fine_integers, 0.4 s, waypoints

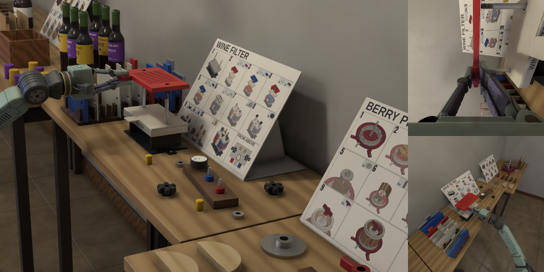R 694 -111 180, 89 46 1, 1 0 -100, 12. Base. Camera 876 -1866 655, 3 94 -34, 100 -2 3
69402,-11120,18010,-13883,8457,-8575,1155,0,0,0

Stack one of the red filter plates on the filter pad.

69353,-11186,17170,-13893,8384,-8647,2,3,-8,-1
